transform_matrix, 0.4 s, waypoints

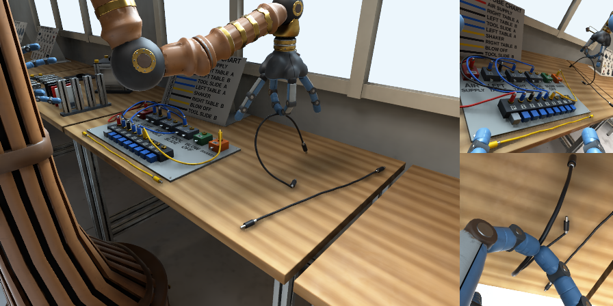R 517 -460 191, 0 0 -100, -46 -89 0, 0, tips 0 -9 165, 121 0 174, 1 9 166, -129 0 171. L 122 297 244, 84 -55 2, -19 -26 95, 195, tips 0 110 179, 110 0 179, 0 -109 179, -109 0 179. Camera -220 -1006 505, 63 64 -44, 72 -70 0
right matrix: 0.889 -0.458 0.000 0.517 -0.458 -0.889 -0.005 -0.460 0.002 0.004 -1.000 0.191; gripper: 0.000; thumb: 0.000 -0.009 0.165; index: 0.121 0.000 0.174; middle: 0.001 0.009 0.166; ring: -0.129 0.000 0.171
left matrix: 0.513 -0.189 0.837 0.122 0.795 -0.263 -0.547 0.297 0.324 0.946 0.015 0.244; gripper: 0.195; thumb: 0.000 0.110 0.179; index: 0.110 0.000 0.179; middle: 0.000 -0.109 0.179; ring: -0.109 0.000 0.179

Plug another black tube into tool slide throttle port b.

right matrix: 0.897 -0.442 0.002 0.579 -0.442 -0.897 -0.003 -0.496 0.003 0.002 -1.000 0.046; thumb: 0.000 -0.002 0.161; middle: 0.000 0.000 0.159
left matrix: 0.514 -0.189 0.837 0.123 0.795 -0.262 -0.547 0.296 0.323 0.946 0.015 0.245; middle: 0.000 -0.110 0.179; ring: -0.110 0.000 0.179
